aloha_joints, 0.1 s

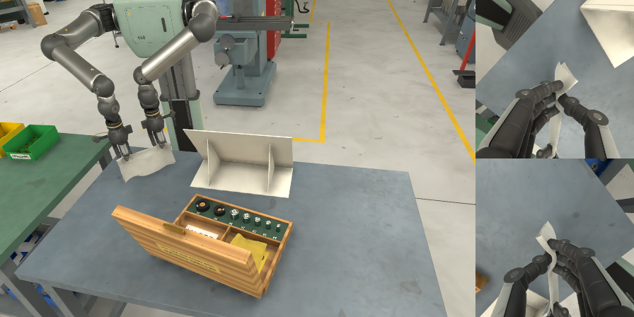R joints 89 14 -111 77 -70 4 -62, 570 -86 144, -2 -2 -100, -81 -58 3, 0, tips 0 -10 144, 23 -3 145, 0 6 147, -23 0 145. L joints 97 11 -122 97 -58 5 30, 483 40 143, -3 -2 -100, 81 58 -3, 0, tips 0 13 144, 23 4 145, 0 -3 148, -23 4 145. Torso joints 909. Base. Camera 1614 489 919, -79 -8 -61, -5 100 -7
[1.697, 0.200, -2.135, 1.691, -1.008, 0.083, 0.524, 0.00, 0.000, 0.013, 0.144, 0.023, 0.004, 0.145, 0.000, -0.003, 0.148, -0.023, 0.004, 0.145, 1.553, 0.251, -1.941, 1.338, -1.226, 0.073, -1.090, 0.00, 0.000, -0.010, 0.144, 0.023, -0.003, 0.145, 0.000, 0.006, 0.147, -0.023, 0.000, 0.145, 0.909, 0.000, 0.000, 0.000]

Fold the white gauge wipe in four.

[1.706, 0.170, -2.162, 1.632, -0.988, 0.125, 0.361, 0.00, 0.000, 0.006, 0.141, 0.023, 0.004, 0.144, 0.000, 0.004, 0.145, -0.023, 0.005, 0.145, 1.547, 0.294, -1.932, 1.375, -1.228, 0.058, -0.950, 0.00, 0.000, -0.002, 0.141, 0.023, -0.003, 0.145, 0.000, -0.001, 0.144, -0.023, -0.001, 0.145, 0.910, 0.000, 0.000, 0.000]
